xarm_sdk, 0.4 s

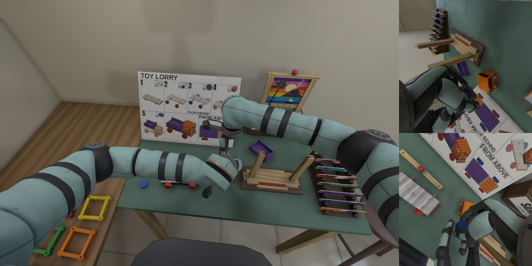R 437 -36 136, -60 5 -80, 79 -4 -61, 22, tips 13 21 104, 18 54 105, 3 57 105. L 428 -43 134, 68 35 -65, -20 93 29, 29, tips 13 -11 105, 13 -67 105, 5 -37 62. Base. Head 6 49. Camera 86 7 685, 63 7 -77, 10 -100 0
right.set_servo_cartesian([436.8, -36.4, 136.1, -142.7, -0.9, 86.6])
right.set_gripper_position(229)
right.move_thumb(13.3, 20.9, 104.4)
right.move_index(18.1, 53.7, 105.0)
right.move_middle(3.2, 56.8, 105.2)
left.set_servo_cartesian([427.5, -42.8, 134.2, 155.8, 44.7, 174.7])
left.set_gripper_position(301)
left.move_thumb(12.9, -11.0, 104.8)
left.move_index(12.7, -67.3, 105.4)
left.move_middle(5.5, -37.0, 61.9)
base.move(0.0, 0.0, 0.0)
head.move(5.7, 48.6)

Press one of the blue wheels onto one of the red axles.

right.set_servo_cartesian([436.8, -36.4, 136.0, -142.7, -0.8, 86.6])
right.set_gripper_position(74)
right.move_thumb(13.8, 33.2, 101.4)
right.move_index(17.5, 47.3, 103.0)
right.move_middle(3.6, 50.2, 102.6)
left.set_servo_cartesian([427.6, -42.7, 134.3, 155.7, 44.8, 174.7])
left.set_gripper_position(200)
left.move_thumb(13.0, -17.7, 104.8)
left.move_index(12.7, -59.9, 105.5)
left.move_middle(5.5, -37.0, 62.0)
base.move(0.0, 0.1, 0.0)
head.move(5.8, 48.7)
